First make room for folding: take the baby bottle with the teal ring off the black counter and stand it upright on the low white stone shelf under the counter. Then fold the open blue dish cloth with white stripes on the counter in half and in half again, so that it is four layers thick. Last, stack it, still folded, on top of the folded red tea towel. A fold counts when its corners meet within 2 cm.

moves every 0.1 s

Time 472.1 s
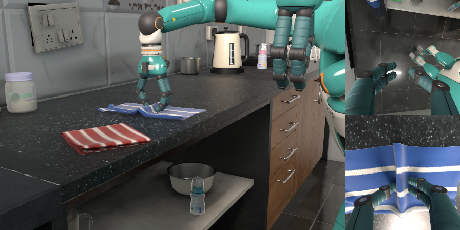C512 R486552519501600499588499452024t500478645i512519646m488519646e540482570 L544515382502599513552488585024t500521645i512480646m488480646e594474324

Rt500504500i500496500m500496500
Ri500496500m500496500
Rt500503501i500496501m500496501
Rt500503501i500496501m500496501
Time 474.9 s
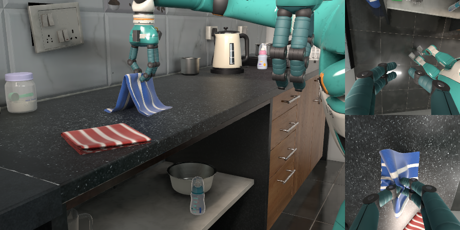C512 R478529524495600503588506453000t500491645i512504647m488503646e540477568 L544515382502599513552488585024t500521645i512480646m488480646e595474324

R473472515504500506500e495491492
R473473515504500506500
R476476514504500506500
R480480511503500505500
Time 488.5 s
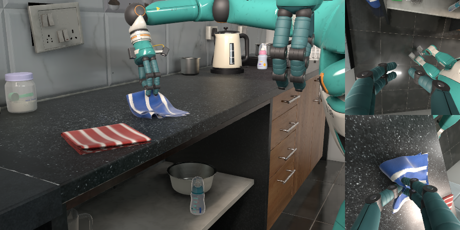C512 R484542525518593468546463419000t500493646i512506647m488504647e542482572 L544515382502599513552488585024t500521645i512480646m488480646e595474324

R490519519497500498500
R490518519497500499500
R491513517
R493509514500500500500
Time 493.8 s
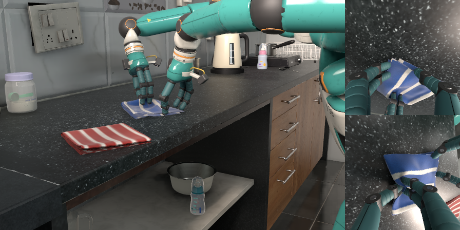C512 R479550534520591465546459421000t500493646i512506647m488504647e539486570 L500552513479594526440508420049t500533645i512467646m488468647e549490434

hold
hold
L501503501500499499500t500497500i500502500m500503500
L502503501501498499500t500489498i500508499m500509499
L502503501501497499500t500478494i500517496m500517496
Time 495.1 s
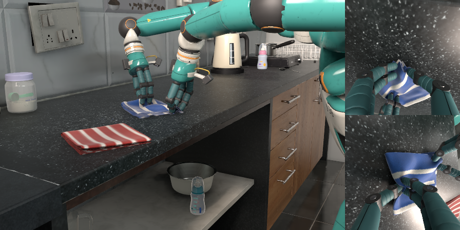C512 R479550534520591465546459421000t500493646i512506647m488504647e539486570 L502553514477594525453511413023t500519643i512480645m488479646e550489434

L501501500501495500500t500507503i500497502
hold
L501502499500499499500t500506502i500501500
Lt500507502
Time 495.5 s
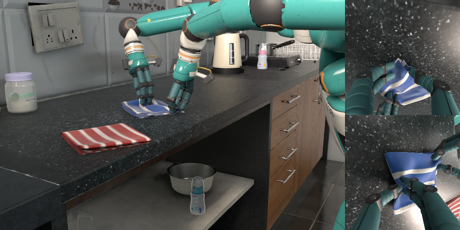C512 R479550534520591465546459421000t500493646i512506647m488504647e539486570 L502552514475594525457512411028t500522645i512477647m488477647e549488434

L500503499
Lt500507502
Lt500508502
hold
hold
Lt500509503
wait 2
L499498499t500509502
L499492498t500513502i500497500m500497500
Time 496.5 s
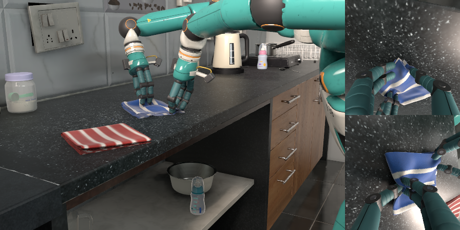C512 R479550534520591465546459421000t500493646i512506647m488504647e539486570 L502552514476594524457512411032t500526647i512477647m488477647e550488434

L499489499500501500500t500518500i500489500m500488500
L499490500500503500500t500507499i500489500
R500500500 L498494500499504500500t500501498
L498497499499505501500t500496499
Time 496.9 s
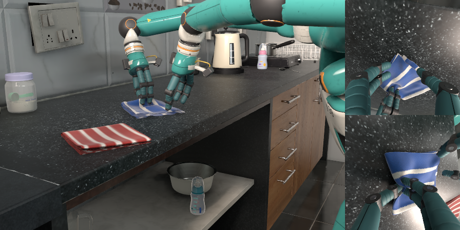C512 R479550534520591465546459421000t500493646i512506647m488504647e539486570 L501548514476594525454512412055t500538646i512467647m488467647e550486434

L498499499499506501500t500497499m500499500
L497499499499506501500
L498499499499506500500
L498498499499506500500
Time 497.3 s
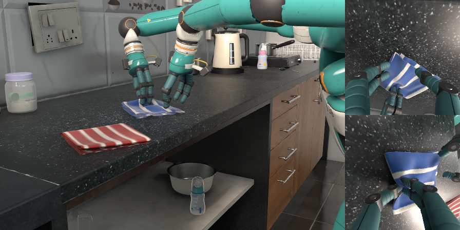C512 R478550534520591465546459421000t500493646i512506647m488504647e539486570 L500547514477594525447510416053t500535645i512466647m488466647e550486434

L498499500500506501500
L498499500500505501500
L498499499499503500500
hold
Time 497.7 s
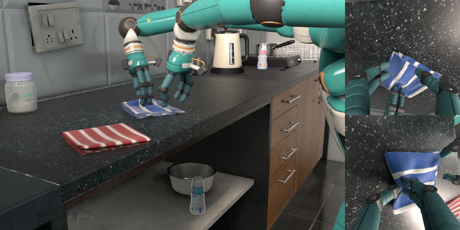C512 R478550533520591465546459421000t500493646i512506647m488504647e539486570 L500547513479594526440509420053t500535645i512466647m488466647e550487434

hold
hold
hold
L509501500501500500500
L518502500502500499500
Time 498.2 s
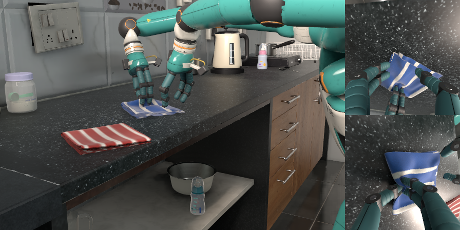C512 R478550534520591465546459421000t500493646i512506647m488504647e539486570 L501547513479594526440509421053t500535645i512466647m488466647e549486433

L521502500502500498500
L520503500502500498500
L515507501
L509509502
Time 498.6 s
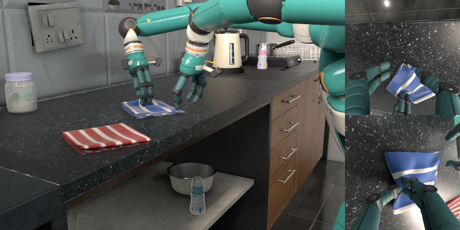C512 R478550534520591465546459421000t500493646i512506647m488504647e539486570 L509549514481594529440512421053t500535645i512466647m488466647e547485427

L505509503
L501508504
L498505505
L497502505
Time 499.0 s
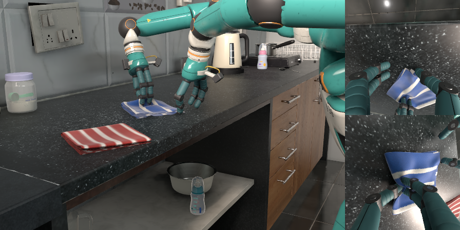C512 R478550533520591465546459421000t500493646i512506647m488504647e539486570 L510552515481594529440512421053t500535645i512466647m488466647e548487429

L497501506
L497500506
hold
L499500500
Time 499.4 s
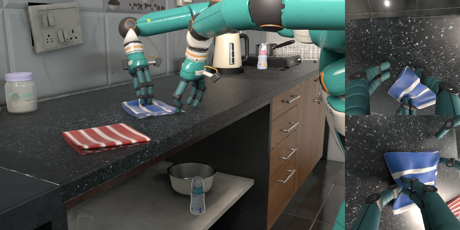C512 R478550534520591465546459421000t500493646i512506647m488504647e539486570 L509552518481594529440512421053t500535645i512466647m488466647e549488432

L501497496
L504493492
L505486491
L504481492
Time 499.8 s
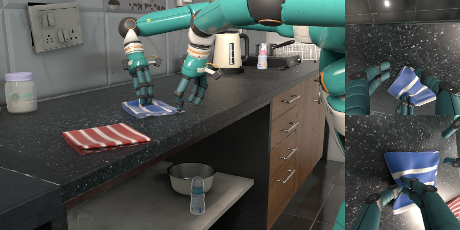C512 R478550534520591465546459421000t500493646i512506647m488504647e539486570 L510550515481594529440512421053t500535645i512466647m488466647e547485428

L504479493
L503482494
L502489497
L501496499
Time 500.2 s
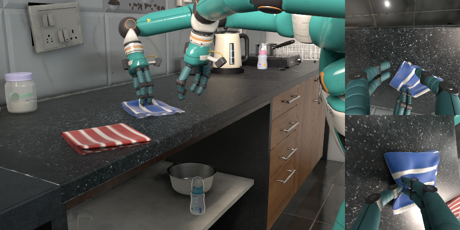C512 R478550533520591465546459421000t500493646i512506647m488504647e539486570 L512541512481594529440512421053t500535645i512466647m488466647e546480425

hold
hold
R504488493503500501500 L507493490
R507475485506500503500 L515485478
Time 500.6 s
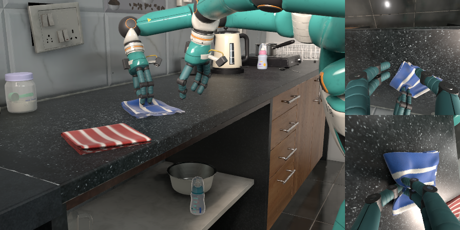C512 R479548532520592466546461420000t500493646i512506647m488504647e540485570 L513540511481594529440512421053t500535645i512466647m488466647e546479423

R509468481507500505500 L520479468500500499500
R511469480508499504500 L522478462t500496500i500505500m500504500
R511470479508499504500 L520481457497500498500t500488500i500513500m500512500
R512470476508498505500 L517485452495499496500t500488500m500512500
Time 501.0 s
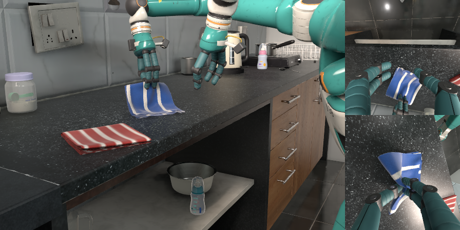C512 R484534524513597478549474417000t500493646i512506647m488504647e543478571 L522531495482594528440512421044t500531645i512470647m488470647e544470405

R514470474508496505500 L514489448494499495500t500498500i500502500m500501500
R515470471508495505500 L512493445492499495500t500491498i500508498m500507498
R516471469508494505500 L510495445492498495500t500497500i500503500m500504500
R516472470508492505500 L510495445492498494500t500491497i500508498m500508498
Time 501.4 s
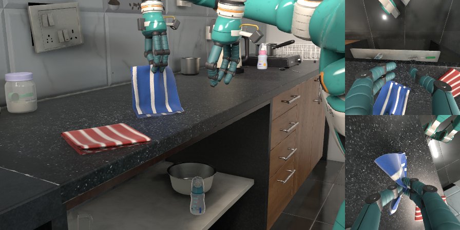C512 R491521512505599491557490418000t500493646i512506647m488504647e541474569 L528527471487597518443508418026t500521645i512479646m488478646e546466387

R516476472507486504500 L510495445492499494500t500481492i500516494m500516495
R514481476505479503500 L509495446492499494500t500498500i500502500m500502500e513490465
R511490483503473502500 L509495447492498495500t500493499i500506499m500506499e515491465
R508497489501469501500e498496496 L509495449492498495500t500511505i500491503m500492503
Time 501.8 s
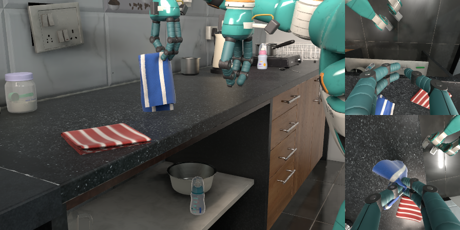C512 R497513502500600500579500438000t500493646i512506647m488504647e537471563 L533525447495600507446503416009t500513642i512487645m488486645e552462370

R507500492500468500500e499498498 L508495458493499495500i500493502m500494502
R506500493499469499500 L505497470495499497500
R506501493499469499500 L502499485
R506500493500468500500 L501500496499500499500
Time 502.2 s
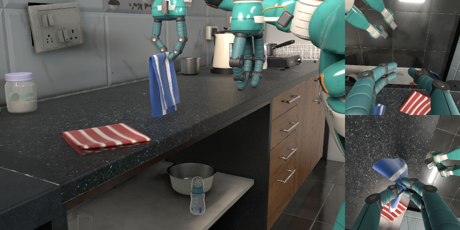C512 R500513499500600500598500482000t500493646i512506647m488504647e536471563 L536523433499600501447500415023t500520645i512481646m488480646e556462361

R507500493500468500500 L500500500
R507500492500468500500
R507501492500468500500 L500500500
R506500493500468500500
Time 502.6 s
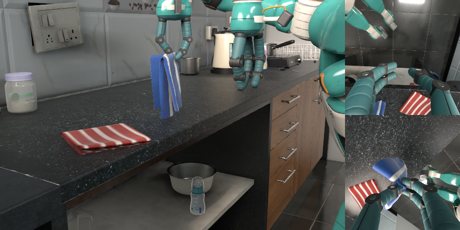C512 R503513496500600500595500531000t500493646i512506647m488504647e535472561 L536523433500600500447500415024t500521645i512480646m488480646e556462361

R506500493499469500500e498499497
R507500492499469500500e499498498
R507500493499468500500
R507500493498468500500
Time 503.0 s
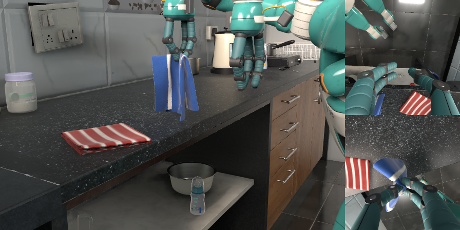C512 R506514493500600499574500568000t500493646i512506647m488504647e534472560 L536523433500600500447500415024t500521645i512480646m488480646e556462361

R506500493497469500500
R506501493497468499500
R507500493496468499500
R507500493496469499500
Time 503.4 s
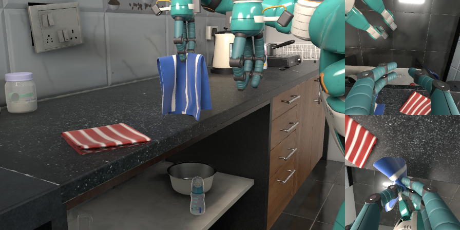C512 R509514489502600495527504596000t500493646i512506647m488504647e533474560 L536523433500600500447500415024t500521645i512480646m488480646e556461361

R506500493496469500500
R506500492495468500500
R506500492495468499500e498502498
R506500493496469499500
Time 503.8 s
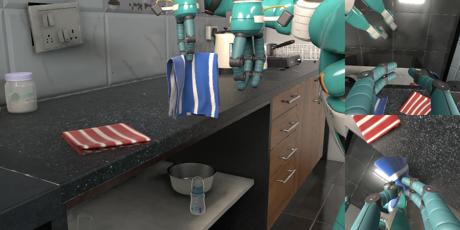C512 R512514486507599490479511597000t500493646i512506647m488504647e532476560 L536523433500600500447500415024t500521645i512480646m488480646e556461361

R506500493496469500500
R506501493496469500500
R506501493496468499500
R506500493496469499500
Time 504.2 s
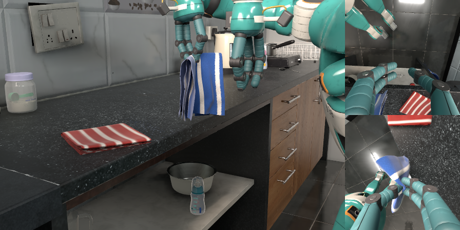C512 R515514483513599489437516576000t500493646i512506647m488504647e530479557 L536523433500600500447500415024t500521645i512480646m488480646e556461361

R505500494497474500500
R504500495497480500500
R502500497498489500500
R501500499500496500500
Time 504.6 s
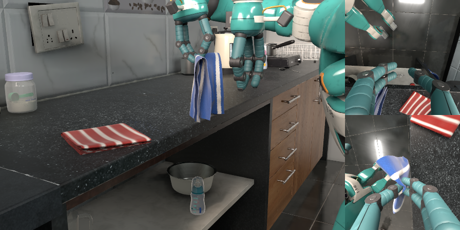C512 R517514481516598489417519553000t500493646i512506647m488504647e528481555 L536523433500600500447500415024t500521645i512480646m488480646e556461361

hold
hold
hold
hold
